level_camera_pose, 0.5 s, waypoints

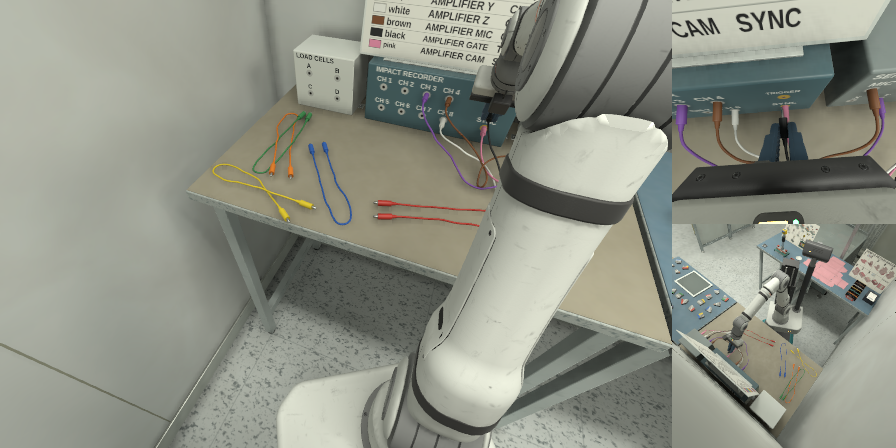R 338 369 633, 19 86 48, 93 0 -37, 11. Base. Head -10 49. Camera 475, 0 76 65, 100 0 0
R584592408519586548593500463011 B500500500 E500500

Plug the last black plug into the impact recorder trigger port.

R587592412520586547592500461000
